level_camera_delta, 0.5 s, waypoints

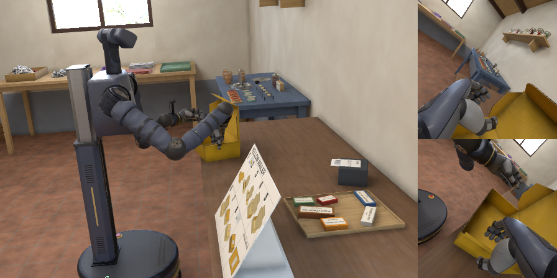R -3 660 1944, 0 100 0, -31 0 95, 46, tips 15 16 124, 21 78 125, 4 77 125, -13 78 121, -27 81 109. L -76 562 2170, 96 18 20, 19 7 -98, 41, tips 15 -19 124, 21 -75 125, 4 -75 125, -12 -75 121, -27 -77 109. Base. Camera 1517, -2 31 95, 100 6 0

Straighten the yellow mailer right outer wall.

R501534498499500501501t500500500i500500500m500500500r500500500l500500500 L500500500500500500501t500500500i500500500m500500500r500501500l500500500 B500500500
